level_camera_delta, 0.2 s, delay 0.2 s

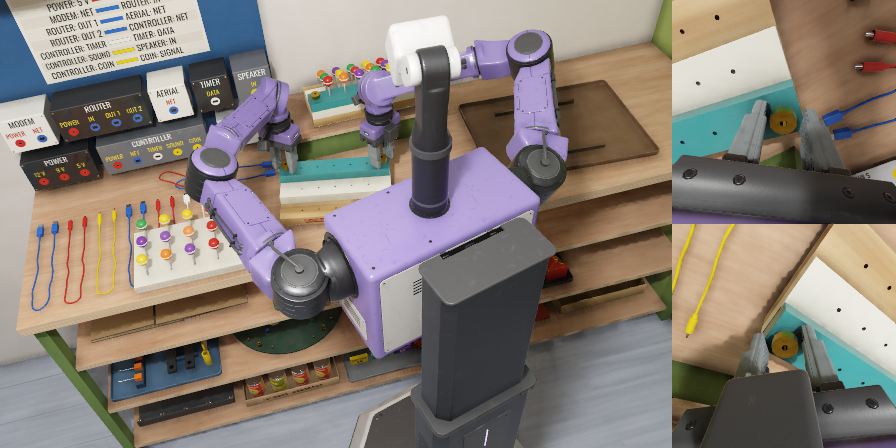R 15 1065 1219, 0 100 0, -70 0 -71, 37. L -229 1064 1218, 0 100 0, -88 0 47, 37. Base. Camera 1159, -7 73 68, 100 9 0

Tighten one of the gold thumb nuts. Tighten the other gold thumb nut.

R501500499500524500480 L500499500500475500480 B500500500
